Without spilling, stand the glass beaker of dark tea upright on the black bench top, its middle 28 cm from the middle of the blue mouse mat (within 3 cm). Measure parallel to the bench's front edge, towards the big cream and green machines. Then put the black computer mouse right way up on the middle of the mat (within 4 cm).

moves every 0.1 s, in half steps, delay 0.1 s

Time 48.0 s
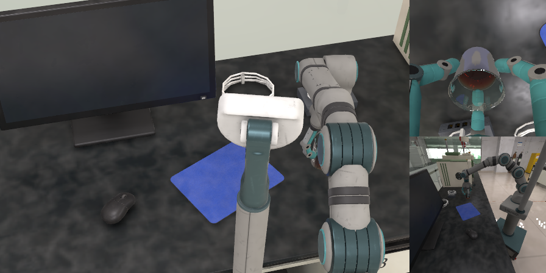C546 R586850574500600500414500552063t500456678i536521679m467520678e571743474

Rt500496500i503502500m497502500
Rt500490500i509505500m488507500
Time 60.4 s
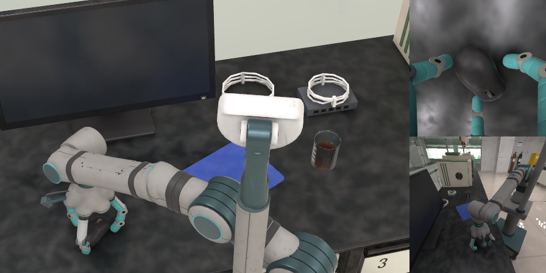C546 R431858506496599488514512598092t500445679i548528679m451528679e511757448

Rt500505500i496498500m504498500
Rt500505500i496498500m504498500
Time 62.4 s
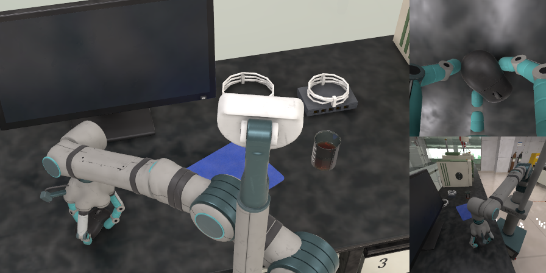C546 R431853506496599488514512598066t500459678i541525679m466519677e512755448

R500486500
R500494500
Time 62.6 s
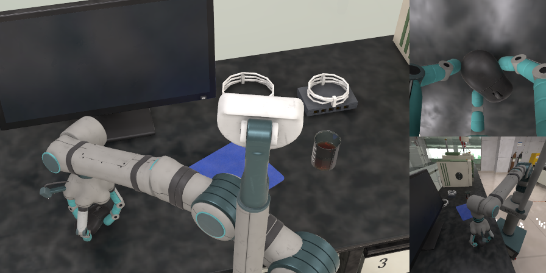C546 R431850506496599488514512598066t500459678i542524679m467519677e513754447

Rm507501499
hold
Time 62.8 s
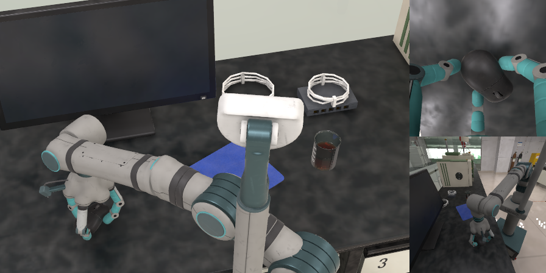C546 R431849506496599488514512598066t500459678i543524679m467519677e513754447

R502498502
R512496506
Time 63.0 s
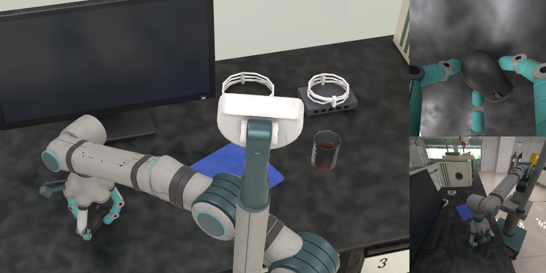C546 R431850506496599488514512598066t500459678i543524679m467520677e513754447

R526494513
R545492523t501510497m506502499
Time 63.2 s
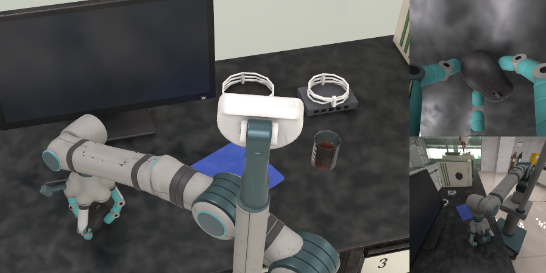C546 R433849507496599488514512598066t500459678i543524679m467520677e514753448

R563490536
R581488544
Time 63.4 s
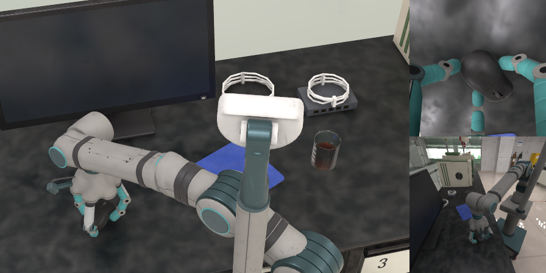C546 R437849509496599488514512598066t500459678i543524679m467520677e516752448

R593488548
R597488551
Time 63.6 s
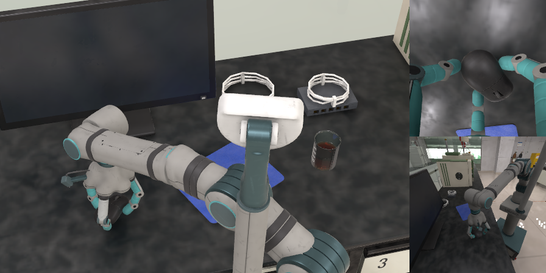C546 R448847516495599488514512598066t500459678i543524679m467520678e523747450

R599490553
R599494553
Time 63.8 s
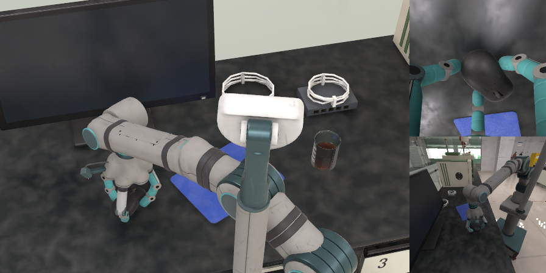C546 R459846521495599488514512598066t500459678i543524679m467520678e528744451

R599494553
R599496551
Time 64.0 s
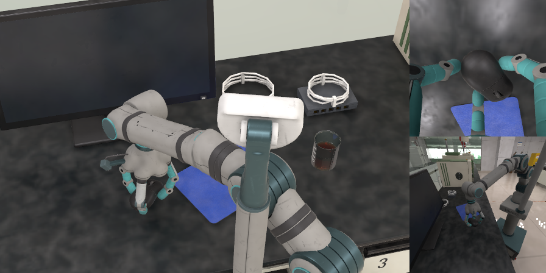C546 R468846526495599488514512598066t500459678i543524679m467520678e531743452

R599500553
R599504553
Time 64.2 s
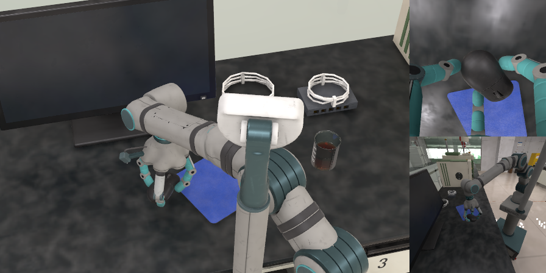C546 R479845531495599488514512598066t500459678i543524679m467520678e535742454

R599506553t501509497i483485493m505503498
R599510551
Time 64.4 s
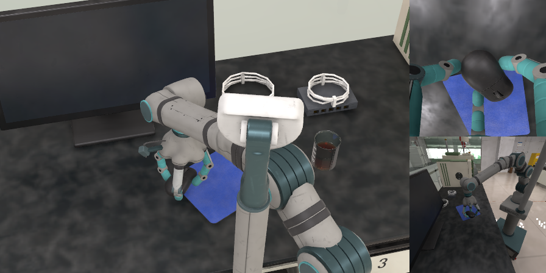C546 R490846537495599488514513598066t500459678i543524679m467520678e539741456

R597514549
R589518544
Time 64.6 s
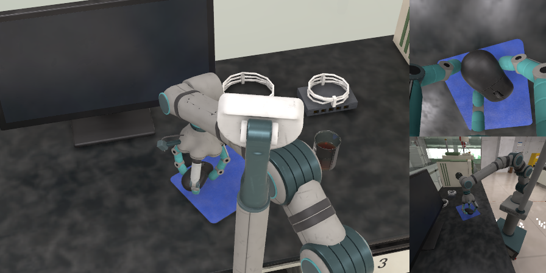C546 R501847543495599488514513598066t500459678i543524679m467520677e543741459

R577524540
R553534527
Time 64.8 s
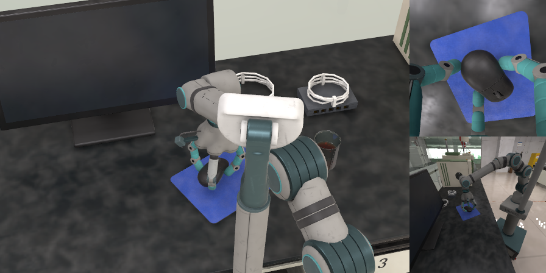C546 R511849548495599488514513598066t500459678i543524679m467521677e546742462

R530538515
R512532506
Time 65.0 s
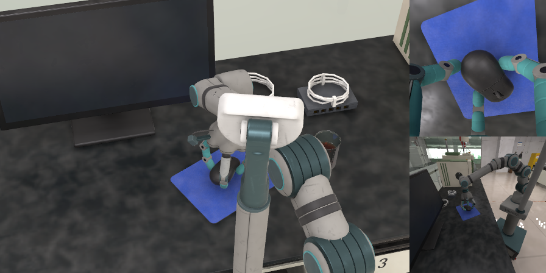C546 R517853551495599488514513598066t500459678i543524679m467521677e548744465

R504522502
hold
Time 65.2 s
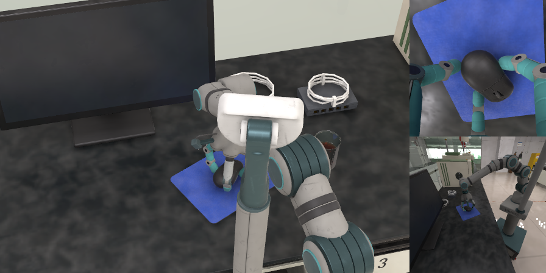C546 R519857552496599488514513598066t500459678i543524679m467521677e548745466

hold
R500504500t501507498i487488496m504503500
